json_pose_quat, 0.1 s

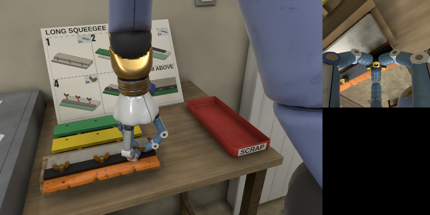R 435 -21 50, 0 0 -100, -99 -15 0, 13, tips 0 -15 131, 12 6 131, -13 7 132. Base. Camera 57 170 381, 74 -49 -46, -57 -82 -2
{"arm": {"position": [0.435, -0.021, 0.050], "rotation": [0.002, -0.760, 0.650, 0.000], "gripper": 0.013, "thumb": [0.000, -0.015, 0.131], "index": [0.012, 0.006, 0.131], "middle": [-0.013, 0.007, 0.132]}, "base": [0.000, 0.000, 0.000]}

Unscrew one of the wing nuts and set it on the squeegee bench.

{"arm": {"position": [0.436, -0.021, 0.051], "rotation": [-0.001, -0.876, 0.482, -0.003], "gripper": 0.000, "thumb": [0.000, -0.012, 0.129], "index": [0.005, 0.003, 0.127], "middle": [-0.006, 0.003, 0.127]}}
